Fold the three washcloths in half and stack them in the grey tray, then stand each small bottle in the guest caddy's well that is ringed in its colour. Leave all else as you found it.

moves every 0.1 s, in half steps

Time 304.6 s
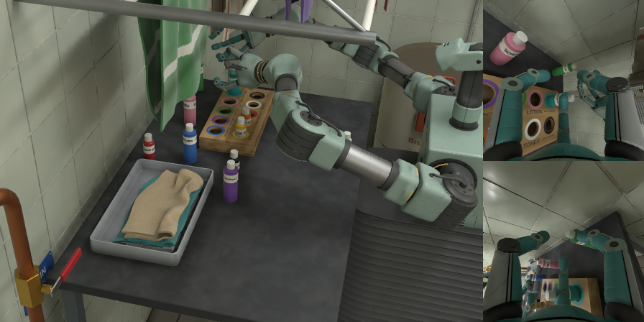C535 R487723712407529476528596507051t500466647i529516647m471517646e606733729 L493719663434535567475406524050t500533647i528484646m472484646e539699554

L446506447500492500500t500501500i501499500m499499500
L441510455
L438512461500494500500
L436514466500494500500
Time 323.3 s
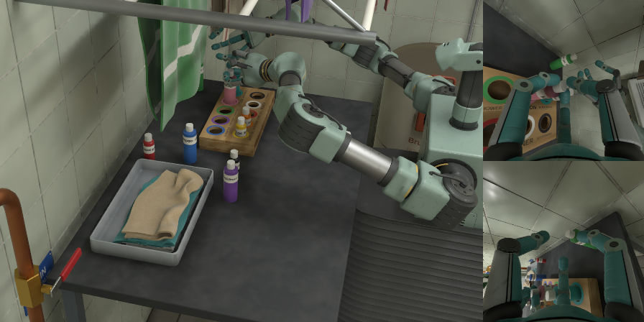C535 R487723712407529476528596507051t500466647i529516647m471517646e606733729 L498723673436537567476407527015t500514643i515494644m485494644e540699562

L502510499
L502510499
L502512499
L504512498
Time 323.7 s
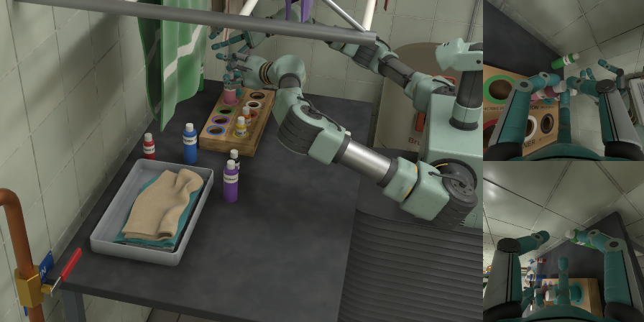C535 R487723712407529476528596507051t500466647i529516647m471517646e606733729 L498725673436537567476407527015t500514643i515494644m485494644e540700563

L503510496
L501508497
L501506497
L501504497
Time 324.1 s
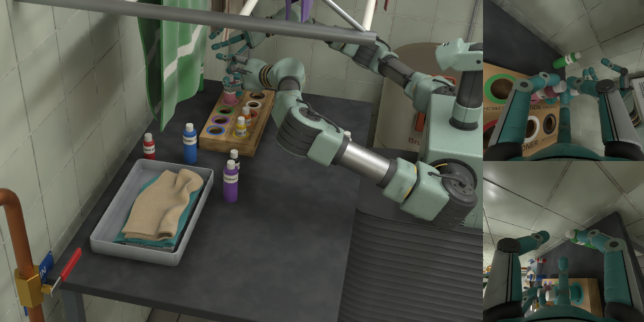C535 R487723712407529476528596507051t500466647i529516647m471517646e606733729 L498727673436537567476407527015t500514643i515494644m485494644e539702562

L504502498
hold
L501500497
L501500497
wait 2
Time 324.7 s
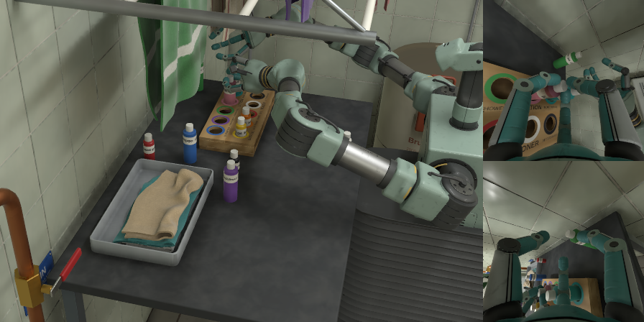C535 R487723712407529476528596507051t500466647i529516647m471517646e606733729 L498728673436536567476407527014t500514643i515495644m485496644e539702562

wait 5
L502494499t500506504i502495503m497494503
L502492499t500510504i507491503m493491503
L502490499i507490503m492490503
L501488497m495494501
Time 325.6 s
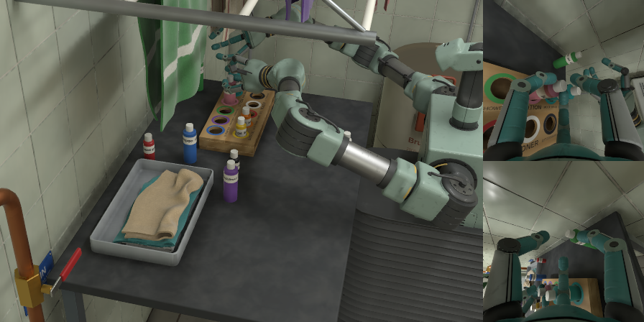C535 R487723712407529476528596507051t500466647i529516647m471517646e606733729 L498727673436537567476407528030t500522647i520488647m480488647e539702563

L503488496t500505500i504497500m496497500
L503488496i502500500m498500500
L503486496t500505500i503500500m497499500
L504486495i502500500
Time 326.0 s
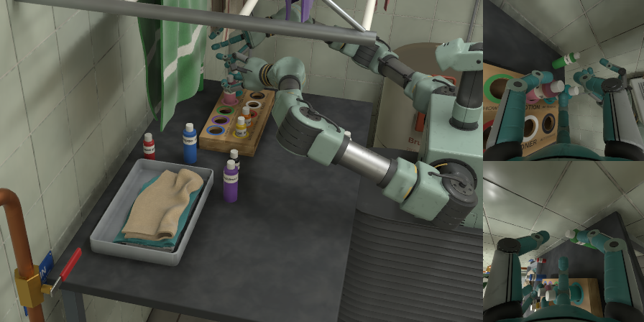C535 R487723712407529476528596507051t500466647i529516647m471517646e606733729 L498726673436537567476407527039t500527647i524486647m476486647e540701562

L507484492
L509482491
L511478487
L511474487
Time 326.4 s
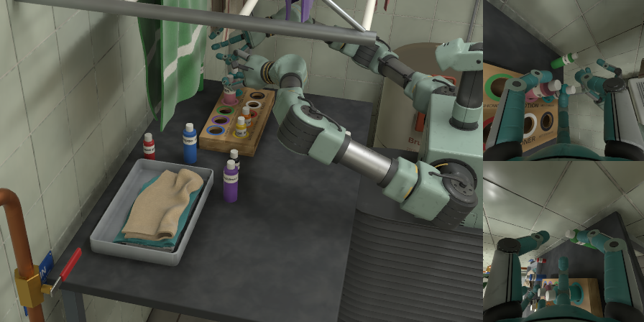C535 R487723712407529476528596507051t500466647i529516647m471517646e606733729 L499723672436536567476407527042t500529647i525486647m475485647e540700561

L511474487
L511478487e506482494
L510484481
L508488473t500501500
